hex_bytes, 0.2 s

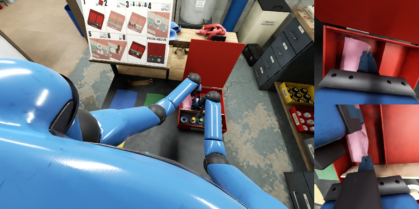R 246 772 420, -18 95 27, 96 23 -15, 3. L 258 770 528, 24 95 22, 97 -21 -15, 3. Base. Head 26 60. Camera 825, 0 87 50, 100 0 0

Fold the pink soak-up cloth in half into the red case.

7DF88F86C800800800F477D584D890800800800F74800800800800800
